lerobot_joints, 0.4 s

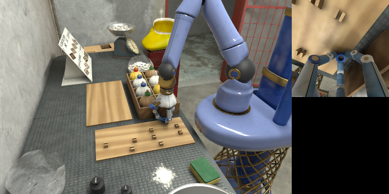R joints 56 31 46 141 -53 27 125, 341 -70 23, 0 0 -100, 2 -100 0, 24, tips 0 -19 147, 19 11 147, -16 9 147. Torso joints 456. Base. Camera 591 661 632, -18 -83 -53, -98 22 -1
{"j1.pos": 55.8, "j2.pos": 30.8, "j3.pos": 45.8, "j4.pos": 140.7, "j5.pos": -53.3, "j6.pos": 27.0, "j7.pos": 124.5, "grip.pos": 17, "thumb_x.pos": 0.0, "thumb_y.pos": -19.3, "thumb_z.pos": 146.9, "index_x.pos": 19.0, "index_y.pos": 11.1, "index_z.pos": 146.7, "middle_x.pos": -15.6, "middle_y.pos": 9.3, "middle_z.pos": 146.8, "t1.pos": 456.5, "forward.pos": 0.0, "left.pos": 0.0, "turn_left.pos": 0.0}

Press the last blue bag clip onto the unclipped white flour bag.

{"j1.pos": 64.5, "j2.pos": 27.3, "j3.pos": 55.2, "j4.pos": 140.6, "j5.pos": -45.5, "j6.pos": 31.5, "j7.pos": 117.2, "grip.pos": 4, "thumb_x.pos": 0.0, "thumb_y.pos": -8.1, "thumb_z.pos": 140.8, "index_x.pos": 4.3, "index_y.pos": 2.7, "index_z.pos": 138.8, "middle_x.pos": -0.8, "middle_y.pos": 0.5, "middle_z.pos": 138.0, "t1.pos": 455.5, "forward.pos": 0.1, "left.pos": 0.1, "turn_left.pos": 0.0}
